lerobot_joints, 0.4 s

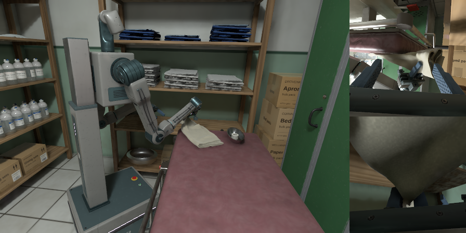R joints 19 -5 99 37 -105 115, 575 -73 712, 12 65 -75, -98 17 -1, 15. L joints -6 7 116 68 -79 118, 453 91 708, 30 -87 -39, 94 33 -1, 90. Torso joints 596. Camera -334 -1102 1199, 59 74 -33, 79 -61 2
{"right_j1.pos": 19.0, "right_j2.pos": -5.0, "right_j3.pos": 99.5, "right_j4.pos": 36.8, "right_j5.pos": -105.1, "right_j6.pos": 115.3, "right_grip.pos": 13, "left_j1.pos": -6.5, "left_j2.pos": 6.9, "left_j3.pos": 116.1, "left_j4.pos": 67.8, "left_j5.pos": -78.6, "left_j6.pos": 117.6, "left_grip.pos": 82, "t1.pos": 596.3}

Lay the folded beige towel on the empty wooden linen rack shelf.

{"right_j1.pos": 18.9, "right_j2.pos": -4.9, "right_j3.pos": 99.6, "right_j4.pos": 36.9, "right_j5.pos": -105.0, "right_j6.pos": 115.4, "right_grip.pos": 7, "left_j1.pos": 14.4, "left_j2.pos": 4.0, "left_j3.pos": 90.3, "left_j4.pos": 74.5, "left_j5.pos": -94.2, "left_j6.pos": 104.2, "left_grip.pos": 85, "t1.pos": 596.3}
